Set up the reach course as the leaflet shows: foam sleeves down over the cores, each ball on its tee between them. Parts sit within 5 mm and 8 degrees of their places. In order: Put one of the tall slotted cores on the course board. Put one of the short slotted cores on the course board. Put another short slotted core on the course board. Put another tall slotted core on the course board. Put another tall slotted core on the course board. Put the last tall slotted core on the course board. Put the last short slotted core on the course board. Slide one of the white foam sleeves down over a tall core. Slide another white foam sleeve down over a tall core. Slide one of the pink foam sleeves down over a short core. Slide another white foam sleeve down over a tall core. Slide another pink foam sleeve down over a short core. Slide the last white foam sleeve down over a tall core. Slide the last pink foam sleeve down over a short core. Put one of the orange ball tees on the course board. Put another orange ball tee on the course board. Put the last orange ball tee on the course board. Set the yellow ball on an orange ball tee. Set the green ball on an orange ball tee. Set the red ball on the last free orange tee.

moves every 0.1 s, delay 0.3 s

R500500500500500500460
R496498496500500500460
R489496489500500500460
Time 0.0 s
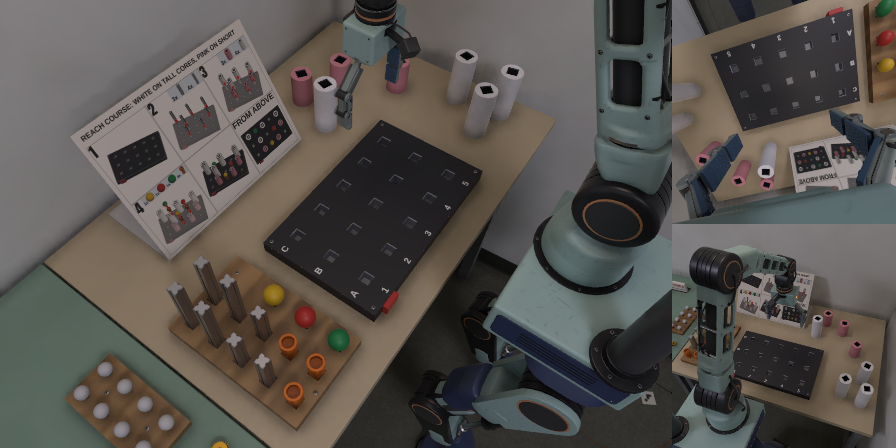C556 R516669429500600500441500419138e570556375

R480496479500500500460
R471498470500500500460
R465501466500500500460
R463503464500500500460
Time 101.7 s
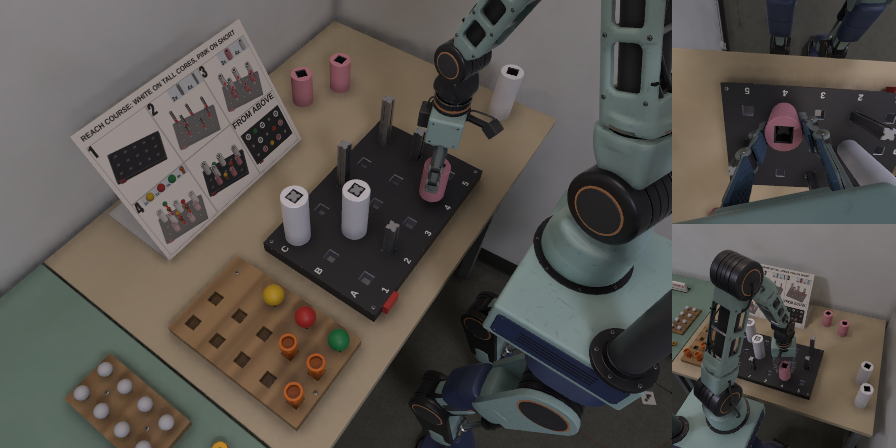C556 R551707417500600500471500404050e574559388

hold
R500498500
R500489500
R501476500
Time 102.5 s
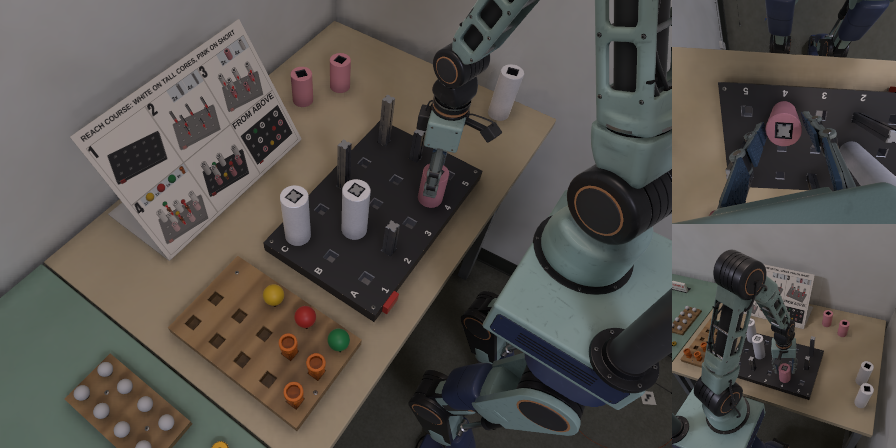C556 R551703418500600500471500404062e580555381

R526473537499502500500
R529483542
R531490545
R532494545500501499500
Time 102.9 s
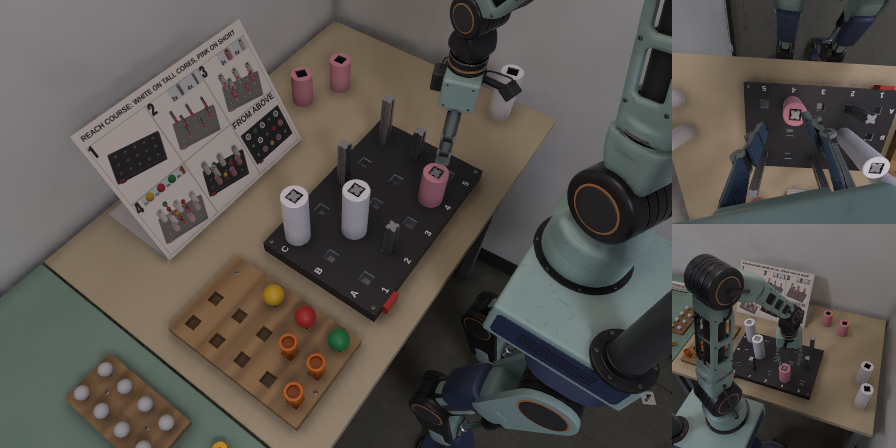C556 R557684426500600501470501405068e588551373

R532498545
R531501545501501499500
R532503545501502500500
R531504544
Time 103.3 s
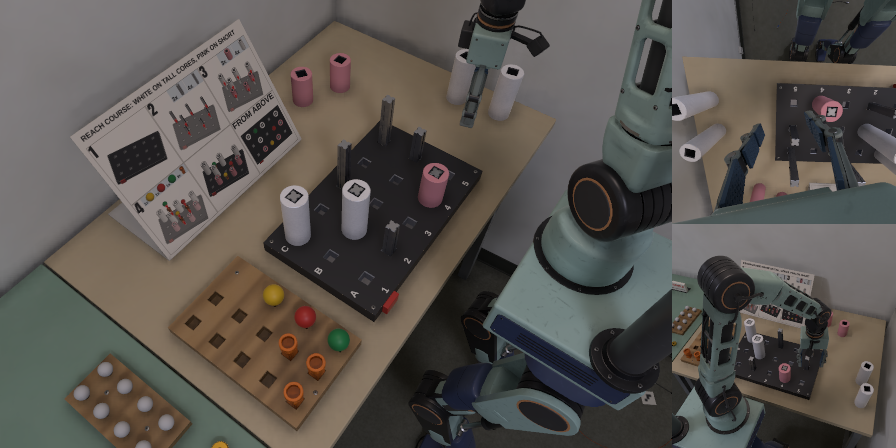C556 R571680445500600499469499405072e589554383

R531505544501501499500
R531507544501501499500
R531510545
R529511542501501500500
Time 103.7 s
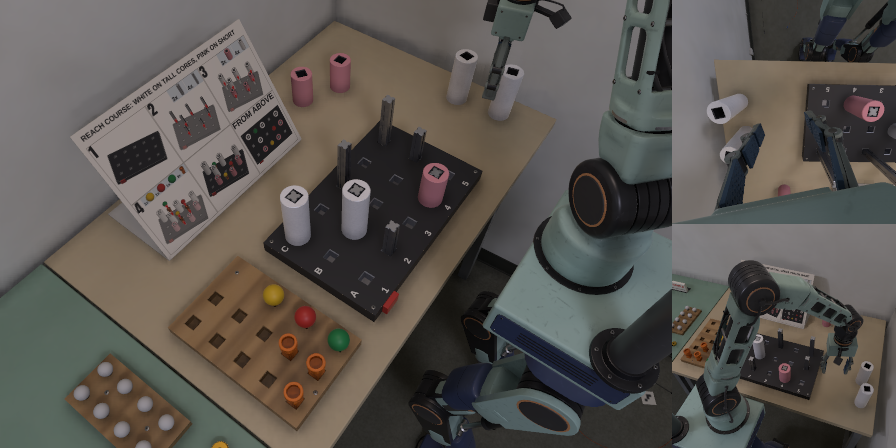C556 R585681465500600499467499406072e591560397

R524512535
R518512526
R509513514
R503513504
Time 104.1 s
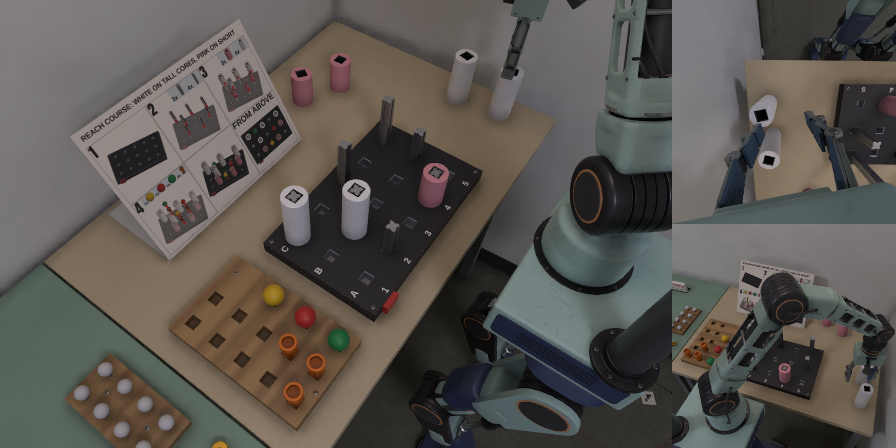C556 R598686484500600499466499406072e595570412

R500509500
R499504500
R499501500
hold
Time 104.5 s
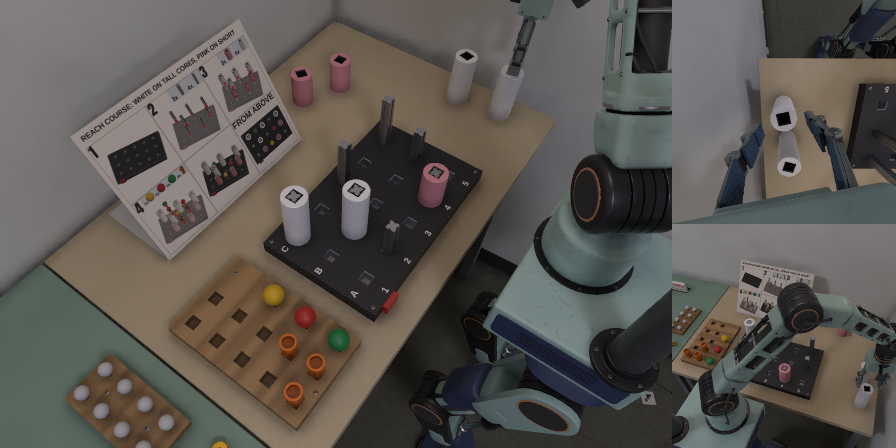C556 R602691489500600499465499406072e596573416

hold
R500508501500501500500
R500516501
R500525501
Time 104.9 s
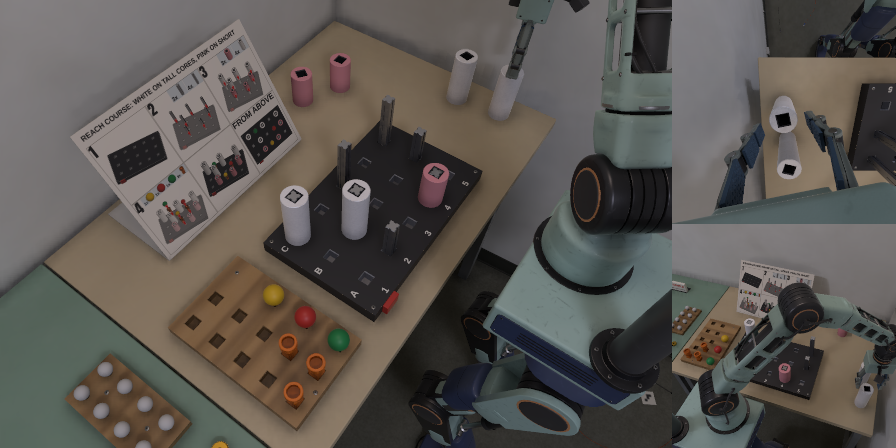C556 R601692489500600500465500406072e596573416

R500529500
R499525500
R499518501
R500510500
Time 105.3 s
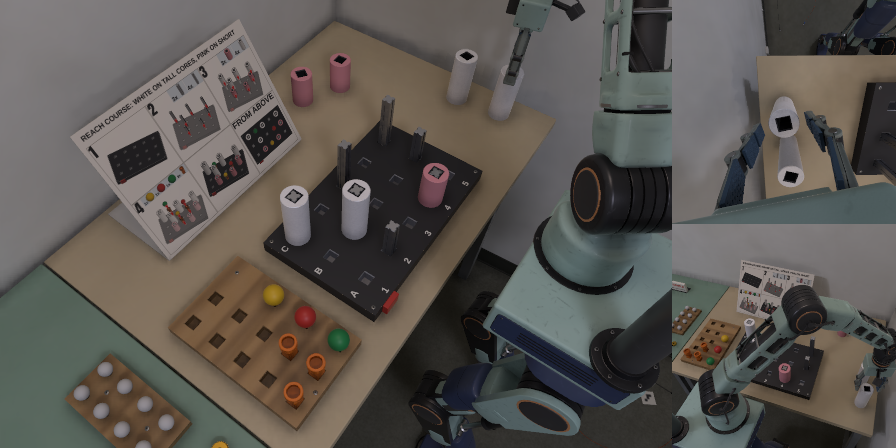C556 R601700490500600499465500407072e596578420

hold
hold
R500499500500500500460
R500500500500500500460
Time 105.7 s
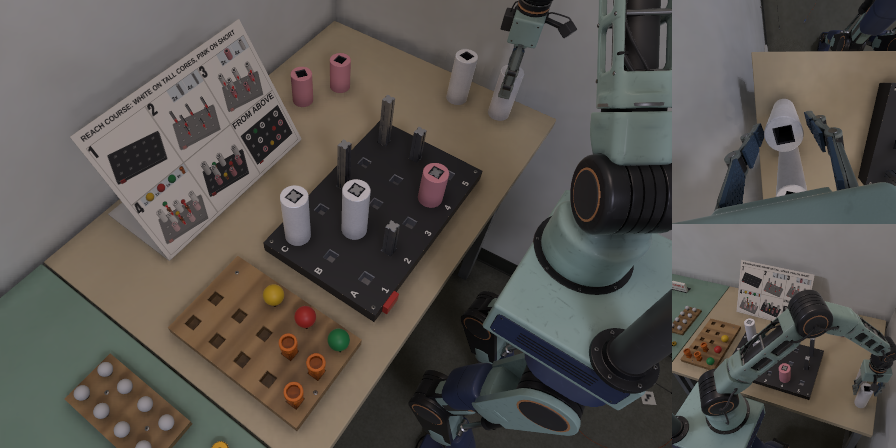C556 R601707490500600500465500407072e596580423

R500500500500500500460
R500500500500500500460
R500500500500500500460
R500500500500500500490
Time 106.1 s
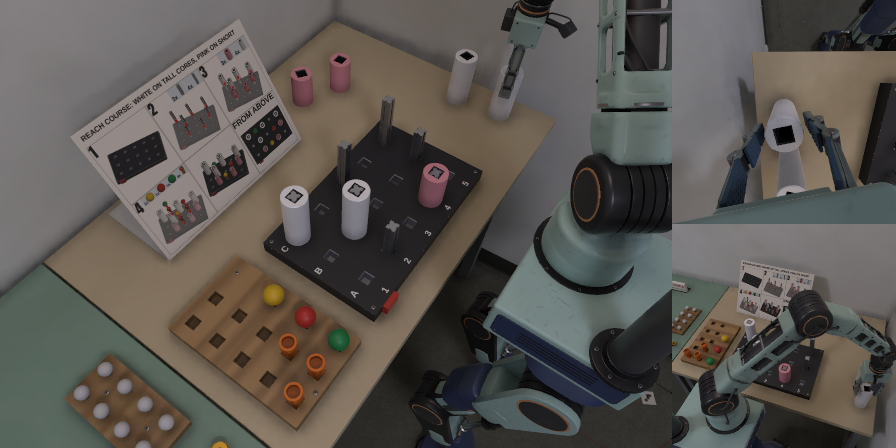C556 R601707490500600500465500407056e596580422

R500498500500500500490
R500489500500500500490
R499478499
R498464498
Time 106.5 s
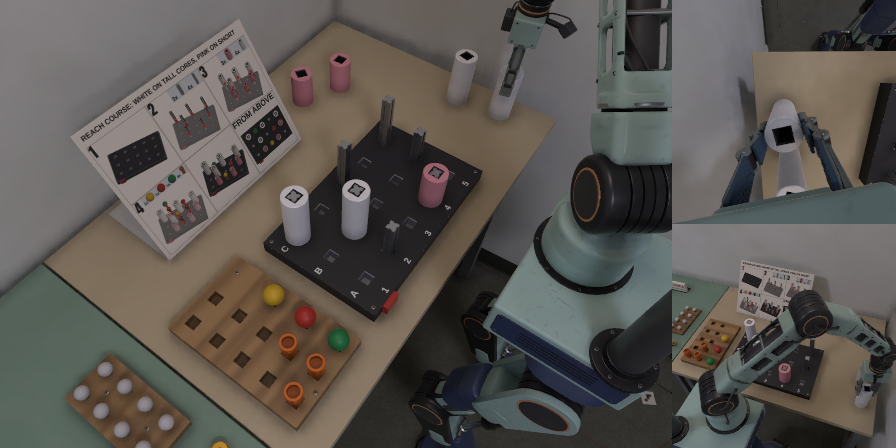C556 R601707490500600500465500407050e596580422

R495455496
R486455490499501500500
R475460483499503500500
R467468478499503500500
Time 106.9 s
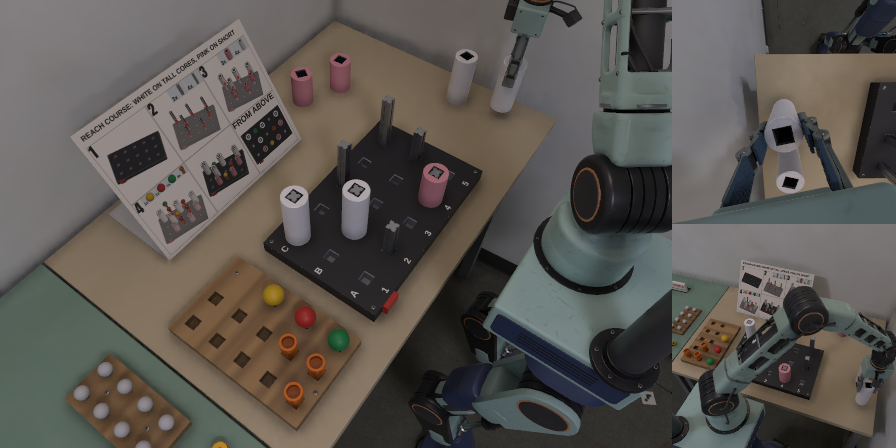C556 R601695489500600500465500406050e596573415

R464474476499502500500
R461478475500502500500
R460481473500503500500
R459483472499503500500
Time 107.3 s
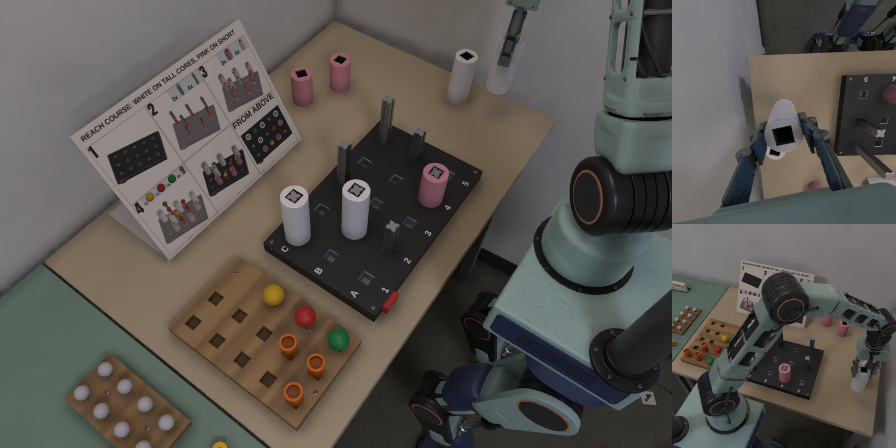C556 R589678481500600500461500408050e590564403

R459485473499502501500
R458487472499502501500
R458488472499502500500
R457489472499502500500
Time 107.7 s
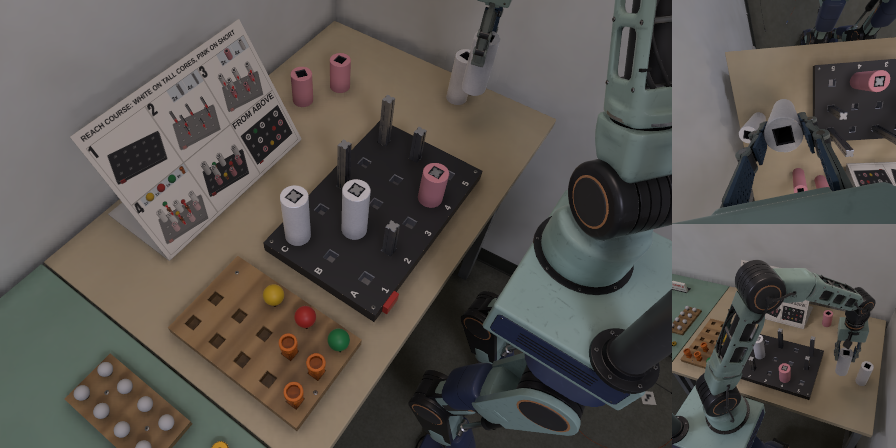C556 R571670469501600500458500409050e586558392

R458491472499503500500
R458492471500503501500
R457492471500502501500
R457492472499502500500
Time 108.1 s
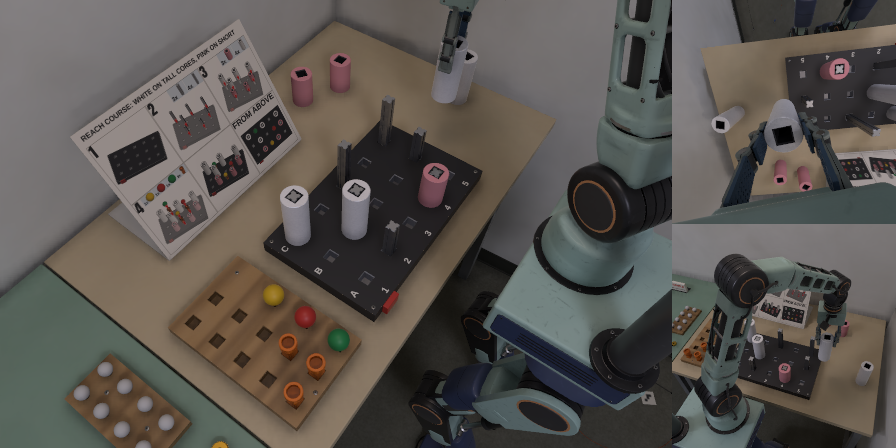C556 R552665457501600500455500411050e582555384

R457494472499502500500
R457495472500502501500
R457495471500503501500
R458496471
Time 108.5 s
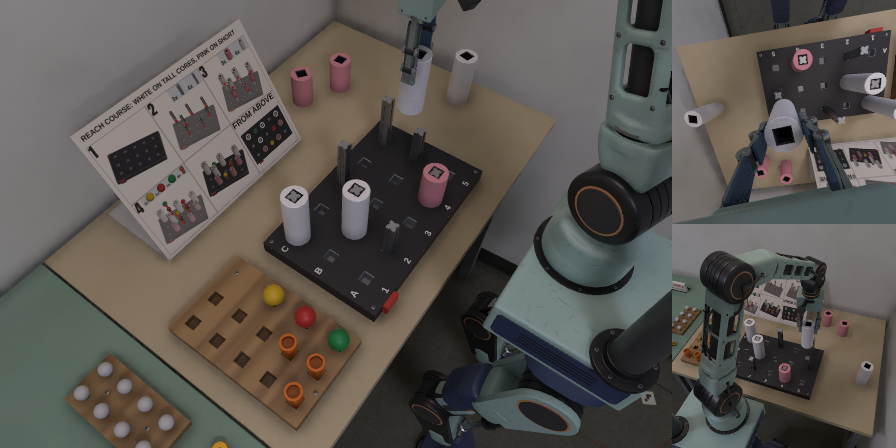C556 R533661444501600500451500413050e579554379

R459499473500502500500
R466501478
R476504484499501501500
R488509492499501501500
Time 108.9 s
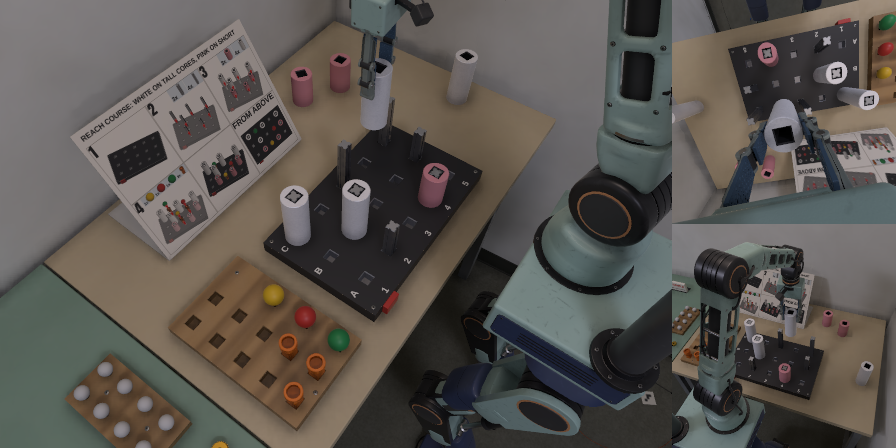C556 R514659432501600500448500414050e573555377

R497512498
R500508500
R501503500
hold
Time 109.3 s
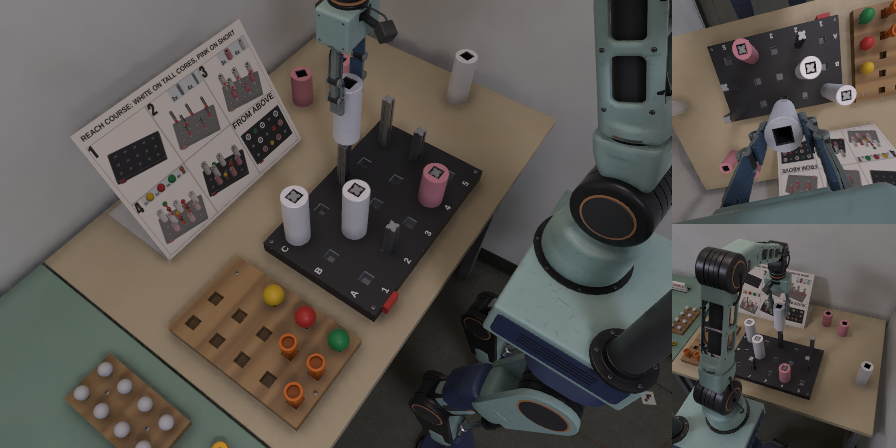C556 R505662426501600499447500415050e570556378

hold
hold
R499501501
R499503501501500501500
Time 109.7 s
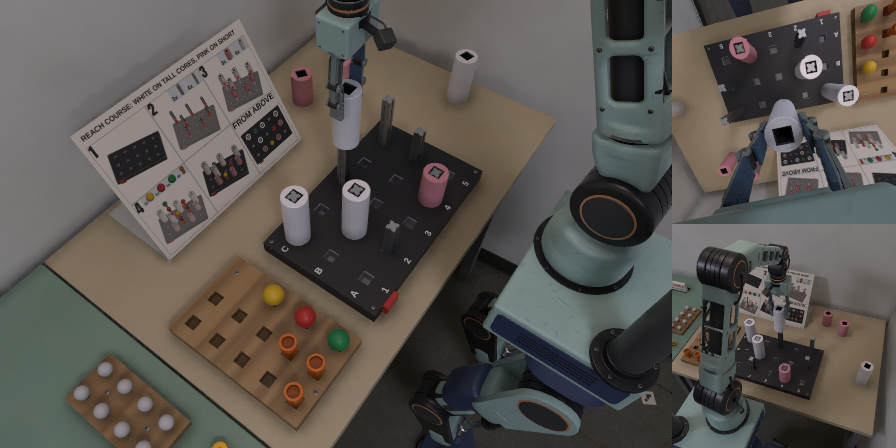C556 R506664426500600499446500416050e569557378

R499505500
R500505500
R500505500
R500506500
R500506500
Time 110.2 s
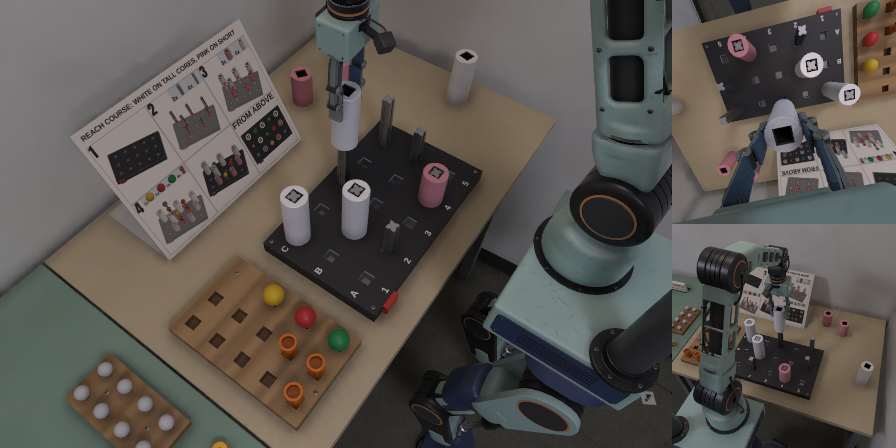C556 R505665426499600500446500416050e569557379

R501505500
R501503500
hold
hold
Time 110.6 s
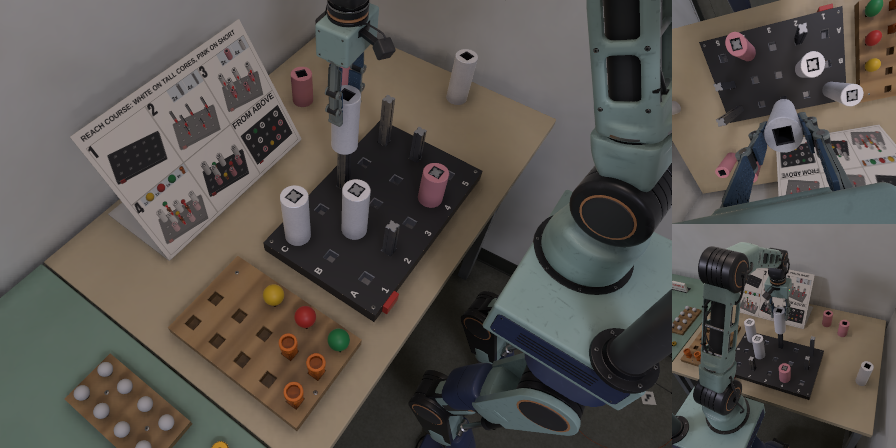C556 R505668426500600500447500416050e568557379

R499506500
R499514500
R500524500
R501532500
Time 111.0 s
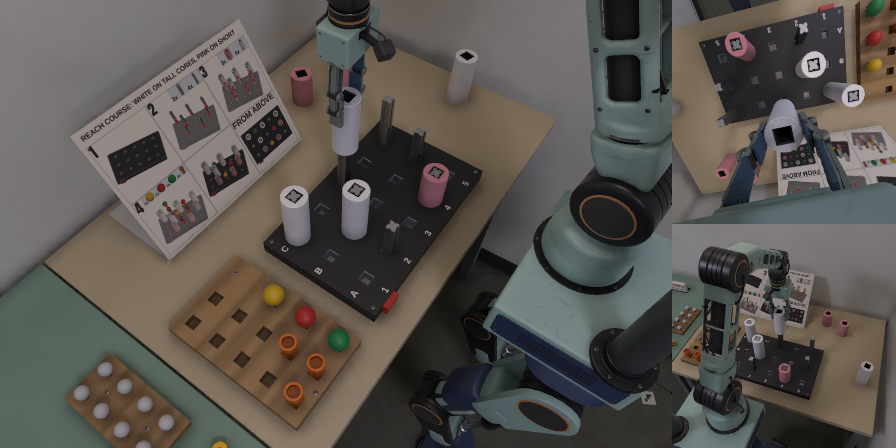C556 R505669426499600500446500416050e568557380

R500537500
R500539500
R500537500
R500532500
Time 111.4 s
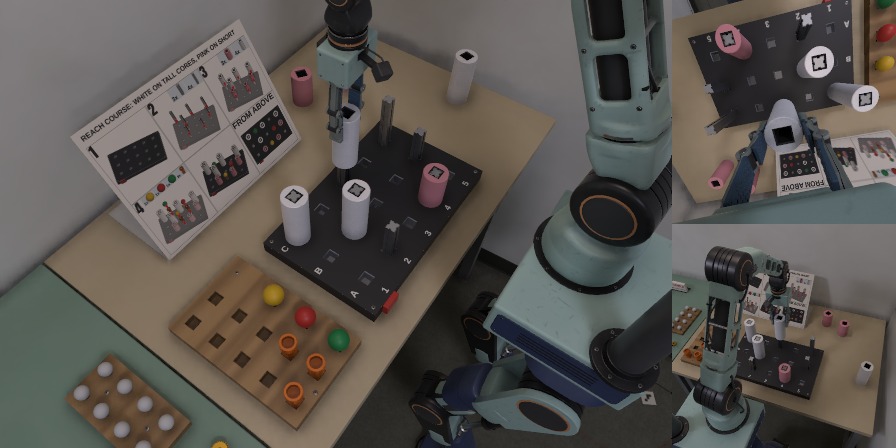C556 R505683426500600500446500416050e563561384

R500525500
R500517500500500500514
R500508500500500500512
R500502500
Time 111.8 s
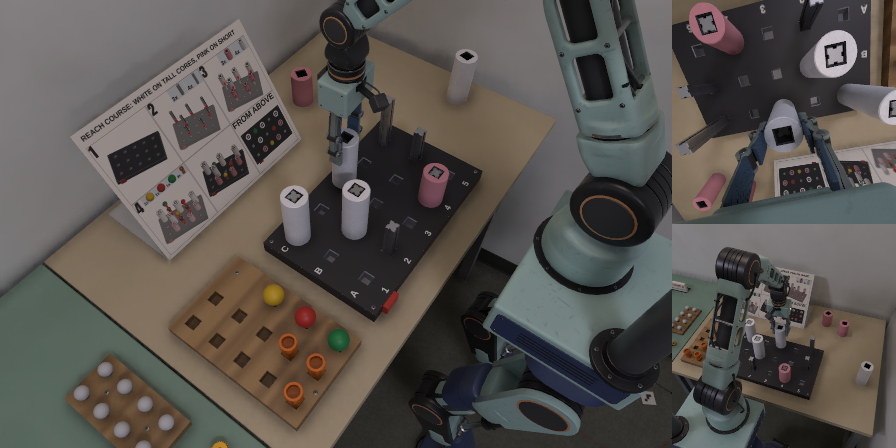C556 R505697426500600500446500416050e557566389

hold
R500498500
R500490500
R500479500
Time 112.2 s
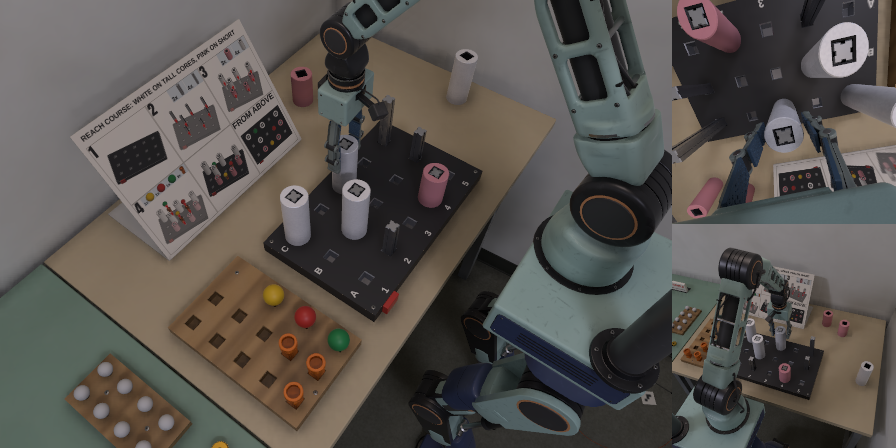C556 R505699426500600500446500416063e556567390

R500465501
R500456503
R500458514501501501500
R500466527502501503500
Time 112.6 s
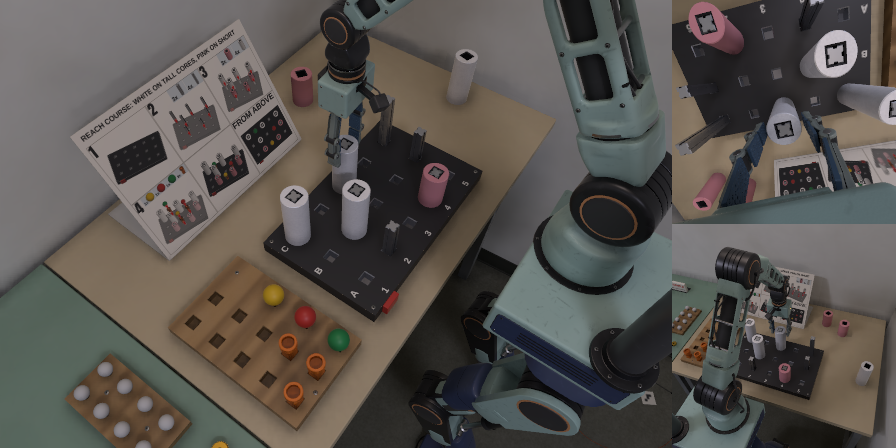C556 R505690426499600500446500416063e560563386

R500477540502501503500
R499489546502501502510
R498498551502501503500
R499503551502501503500
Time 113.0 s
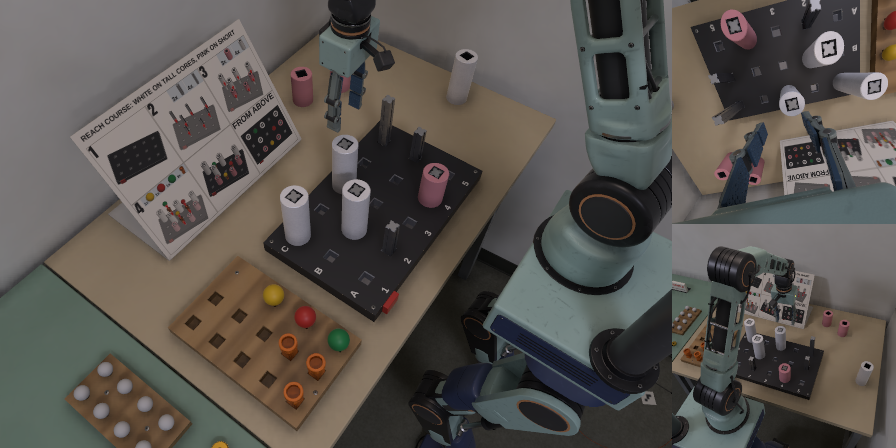C556 R505675437496600503446500416062e566560385

R500506551502501503500
R499510550502500503500
R499512549503500503500
R499514549503501503500
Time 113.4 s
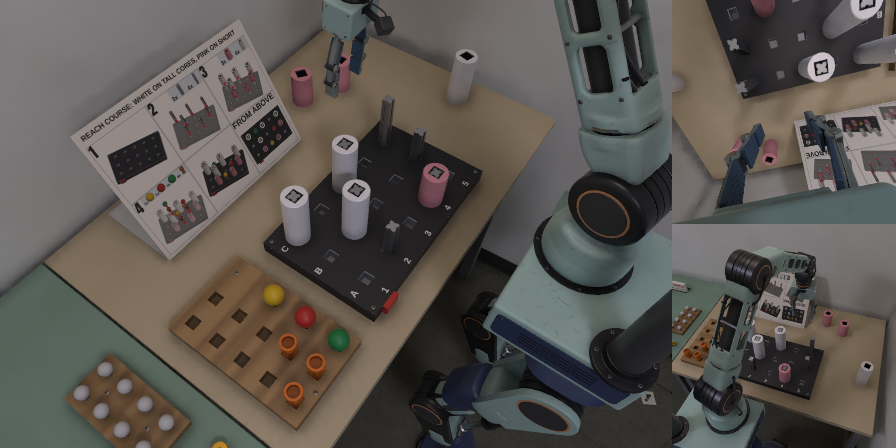C556 R505675459492600505444500417072e563567397

R498515548503501503500
R498517548503501504500
R499519547503501504500
R499520546503501503500
